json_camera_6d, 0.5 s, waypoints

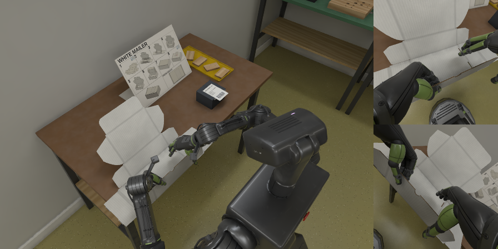R -15 145 1249, 2 66 75, -91 -29 29, 96, tips 15 -11 123, 21 106 124, 4 106 125, -13 106 122, -28 104 103. L -102 241 1204, 63 39 68, 61 29 -73, 0, tips 15 -39 124, 20 -51 125, 4 -51 125, -13 -51 121, -28 -47 108. Base. Camera 1984, 0 -65 -76
{"right": {"position": [-0.015, 0.145, 1.249], "rotation": [-0.411, 0.688, -0.598, -0.911, -0.293, 0.289], "gripper": 0.096, "thumb": [0.015, -0.011, 0.123], "index": [0.021, 0.106, 0.124], "middle": [0.004, 0.106, 0.125], "ring": [-0.013, 0.106, 0.122], "little": [-0.028, 0.104, 0.103]}, "left": {"position": [-0.102, 0.241, 1.204], "rotation": [0.481, -0.875, 0.059, 0.615, 0.288, -0.734], "gripper": 0.000, "thumb": [0.015, -0.039, 0.124], "index": [0.020, -0.051, 0.125], "middle": [0.004, -0.051, 0.125], "ring": [-0.013, -0.051, 0.121], "little": [-0.028, -0.047, 0.108]}, "base": [0.000, 0.000, 0.000]}

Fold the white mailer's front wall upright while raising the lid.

{"right": {"position": [-0.020, 0.197, 1.306], "rotation": [-0.409, 0.691, -0.596, -0.912, -0.289, 0.291], "gripper": 0.096, "thumb": [0.015, -0.012, 0.123], "index": [0.021, 0.105, 0.124], "middle": [0.004, 0.106, 0.125], "ring": [-0.013, 0.107, 0.122], "little": [-0.028, 0.104, 0.102]}, "left": {"position": [-0.102, 0.241, 1.204], "rotation": [0.473, -0.878, 0.067, 0.616, 0.276, -0.738], "gripper": 0.000, "thumb": [0.020, -0.071, 0.108], "index": [0.020, -0.037, 0.118], "middle": [0.005, -0.042, 0.120], "ring": [-0.012, -0.048, 0.120], "little": [-0.027, -0.046, 0.107]}, "base": [0.000, 0.000, 0.000]}
